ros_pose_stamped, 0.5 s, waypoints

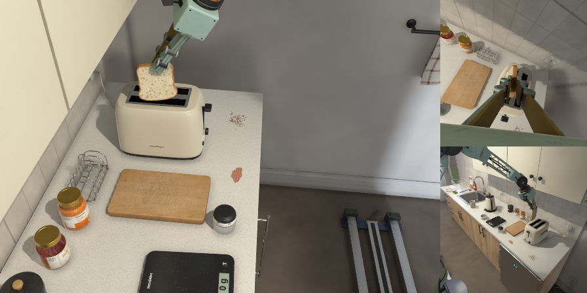R 962 -327 339, 52 -13 -84, 18 -95 26, 11. Camera 706 645 925, 7 -74 -66, -99 -10 2
pose: {position: {x: 0.9622, y: -0.3266, z: 0.3392}, orientation: {x: 0.952, y: 0.123, z: 0.261, w: 0.101}}
gripper: {position: 0.0114}

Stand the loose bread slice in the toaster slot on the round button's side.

pose: {position: {x: 0.9978, y: -0.3607, z: 0.3351}, orientation: {x: 0.969, y: 0.003, z: 0.248, w: -0.001}}
gripper: {position: 0.0112}
